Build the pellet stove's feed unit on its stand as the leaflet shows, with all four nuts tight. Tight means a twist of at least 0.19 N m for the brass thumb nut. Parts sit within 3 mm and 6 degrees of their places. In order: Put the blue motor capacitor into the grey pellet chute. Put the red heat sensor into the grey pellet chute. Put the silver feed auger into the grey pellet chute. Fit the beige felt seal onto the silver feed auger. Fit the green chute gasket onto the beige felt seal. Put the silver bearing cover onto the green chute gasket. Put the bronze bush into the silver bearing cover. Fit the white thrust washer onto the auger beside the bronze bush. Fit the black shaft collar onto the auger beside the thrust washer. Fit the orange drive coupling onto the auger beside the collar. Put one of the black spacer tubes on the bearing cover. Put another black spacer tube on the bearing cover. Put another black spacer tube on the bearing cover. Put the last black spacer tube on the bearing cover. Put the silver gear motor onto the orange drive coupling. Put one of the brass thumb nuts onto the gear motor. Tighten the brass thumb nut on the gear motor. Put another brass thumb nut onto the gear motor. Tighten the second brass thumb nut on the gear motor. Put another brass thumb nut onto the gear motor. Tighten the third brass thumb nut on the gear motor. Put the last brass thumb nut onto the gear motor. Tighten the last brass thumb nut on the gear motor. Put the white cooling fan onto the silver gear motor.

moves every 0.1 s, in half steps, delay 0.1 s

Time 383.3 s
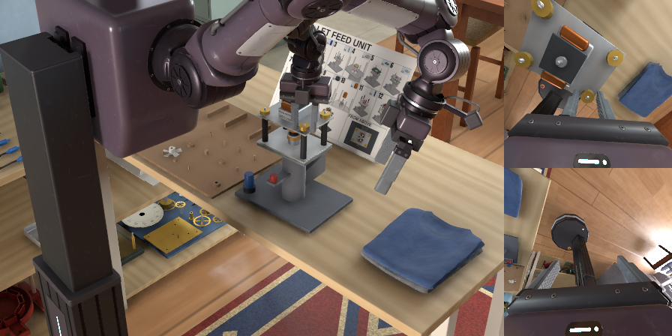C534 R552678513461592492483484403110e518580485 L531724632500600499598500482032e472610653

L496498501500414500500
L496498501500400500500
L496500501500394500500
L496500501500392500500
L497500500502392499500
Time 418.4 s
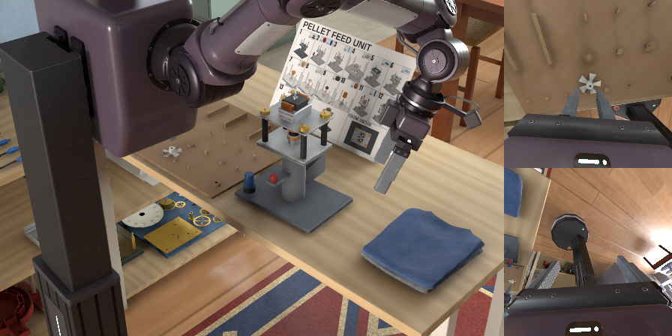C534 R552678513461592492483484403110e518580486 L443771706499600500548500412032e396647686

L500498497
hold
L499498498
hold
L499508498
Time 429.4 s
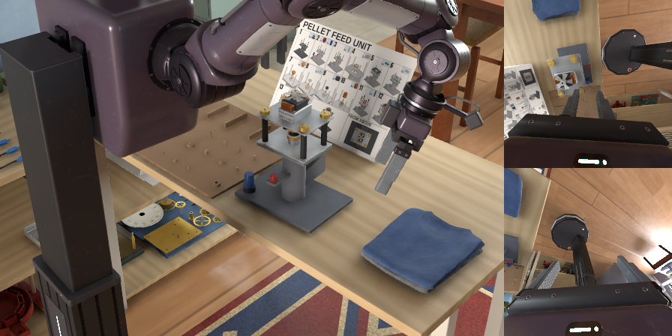C534 R552678513461592492483484403110e518580485 L513685636500600500415500447032e447592667

hold
hold
hold
hold
hold
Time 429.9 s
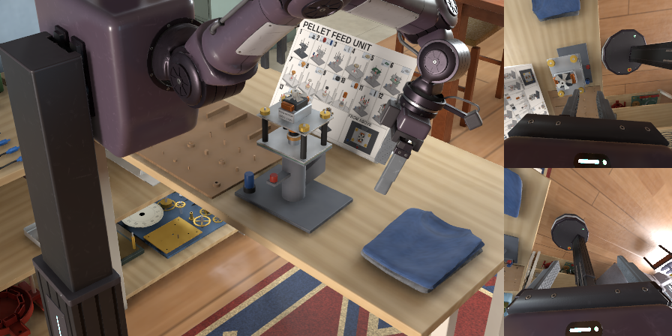C534 R552678513461592492483484403110e518580485 L513684636500600500415500447032e447592667

hold
hold
hold
hold
hold
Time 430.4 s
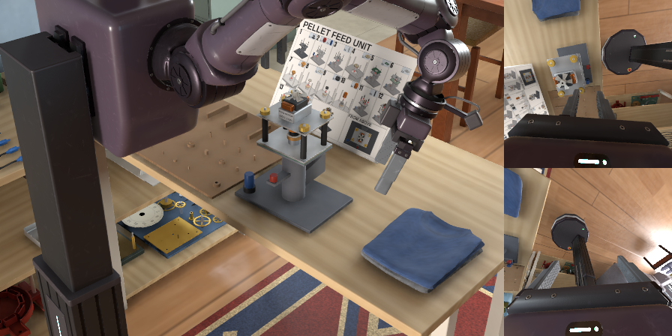C534 R552678513461592492483484403110e518580485 L513684636500600500415500447032e447592667

done
